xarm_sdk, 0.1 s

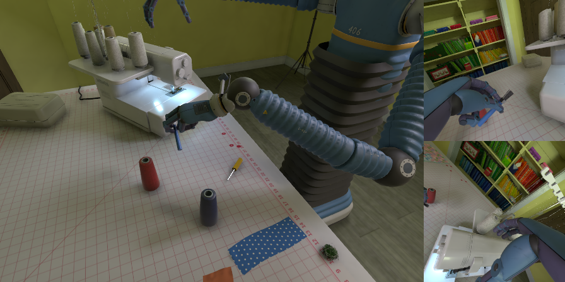R 810 -189 383, 0 0 -100, 100 0 0, 116, tips 15 -27 139, 23 111 142, 6 111 142, -11 112 137. L 882 126 145, 25 -49 -83, -96 -5 -27, 8, tips 17 -49 143, 24 -72 142, 5 -72 142, -9 -28 61. Camera 1022 726 581, -29 -72 -63, -93 38 0
right.set_servo_cartesian([810.2, -189.0, 382.8, -179.9, 0.0, 90.0])
right.set_gripper_position(850)
right.move_thumb(15.0, -27.0, 138.7)
right.move_index(23.0, 110.7, 142.2)
right.move_middle(6.1, 111.0, 142.1)
right.move_ring(-10.6, 111.5, 137.5)
left.set_servo_cartesian([882.3, 126.2, 145.2, -162.3, -29.0, -96.1])
left.set_gripper_position(61)
left.move_thumb(16.7, -48.6, 142.5)
left.move_index(23.7, -72.1, 141.9)
left.move_middle(5.3, -71.8, 142.1)
left.move_ring(-8.8, -28.4, 61.1)

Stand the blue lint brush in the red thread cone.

right.set_servo_cartesian([810.1, -188.9, 382.5, -179.9, 0.1, 90.0])
left.set_servo_cartesian([888.5, 130.1, 154.3, -160.5, -33.2, -94.0])
left.set_gripper_position(0)
left.move_thumb(17.6, -54.2, 141.6)
left.move_index(23.2, -69.9, 141.6)
left.move_middle(5.7, -69.2, 141.4)
left.move_ring(-8.8, -28.3, 61.0)
